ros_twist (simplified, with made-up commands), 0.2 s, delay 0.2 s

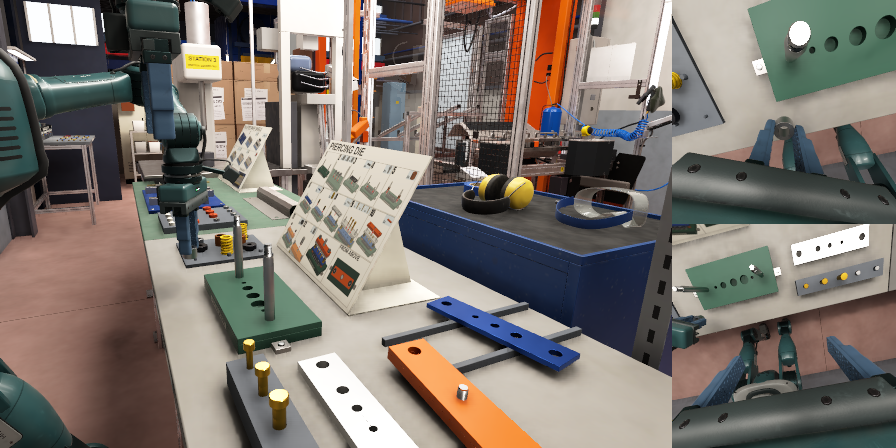R 304 -174 317, 0 0 -100, 0 -100 0, 110. L 357 89 90, 1 1 -100, -48 -88 -2, 25. Base. Camera 265 -719 337, 43 87 -25, 90 -44 1

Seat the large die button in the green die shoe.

right_twist: {linear: {x: 0.000, y: 0.000, z: 0.000}, angular: {x: 0.00, y: 0.00, z: 0.00}}
right_gripper: {position: 0.110}
left_twist: {linear: {x: 0.117, y: -0.210, z: 0.007}, angular: {x: 0.00, y: -0.03, z: -0.33}}
left_gripper: {position: 0.012}
cmd_vel: {linear: {x: 0.000, y: 0.000}, angular: {z: 0.00}}
